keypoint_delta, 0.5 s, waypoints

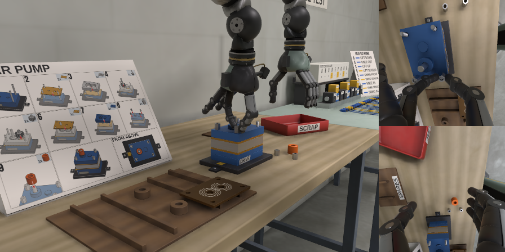R 308 144 1025, 0 100 0, 74 0 -67, 103, tips 0 -61 145, 23 59 147, 0 59 147, -23 59 147. L 117 173 810, -1 99 15, 57 13 -81, 10, tips 0 14 145, 23 -103 128, 0 -13 146, -23 -102 130. Base. Camera 287, 0 21 98, 100 1 0

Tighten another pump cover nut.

R501500500495500502503500498t500500500i500500500m500500500r500500500 L500500500495498505509501491t500493497i500501500m500509496r500497497 B500500500
